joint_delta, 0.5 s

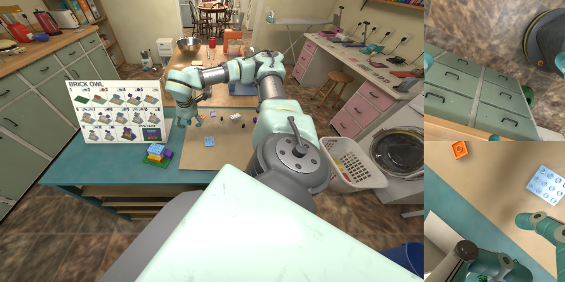R joints 93 68 -97 122 -145 111 67, 439 -399 990, 19 -25 -95, -63 71 -32, 51, tips 0 28 103, 31 18 146, -31 18 147. L joints 106 80 -88 117 -127 132 -100, 358 428 1095, 0 0 -100, 0 -100 0, 142, tips 0 82 147, 71 -41 147, -71 -41 147. Torso joints 406. Base. Head -54 50. Camera 70 -62 1437, 38 -52 -77, -81 -59 0

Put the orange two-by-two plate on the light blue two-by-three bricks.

R507477416453331563618499t500500500i500500500m500500500 L518499485499503502499500 T497 B500500500
